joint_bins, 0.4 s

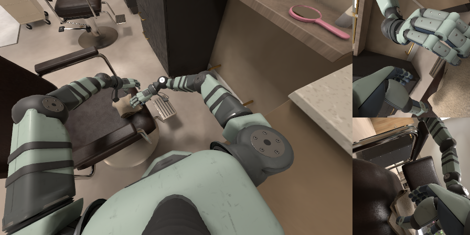R joints 78 15 42 50 -48 -48 -94, 536 22 37, 11 63 -77, -31 76 57, 50, tips 13 8 104, 18 71 105, 3 70 105, -11 71 102. L joints 100 2 25 54 -13 -27 -84, 646 16 49, 29 1 -96, -10 99 -1, 66, tips 13 0 104, 17 -78 106, 3 -78 105, -11 -79 102. Torso joints 379. Camera 110 -27 632, 39 -19 -90, -43 -90 0

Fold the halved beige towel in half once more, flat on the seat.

126 128 129 125 128 126 128 159 128 128 128 128 128 128 128 128 128 128 128 128 125 126 128 124 128 128 128 209 128 128 128 128 128 128 128 128 128 128 128 128 128
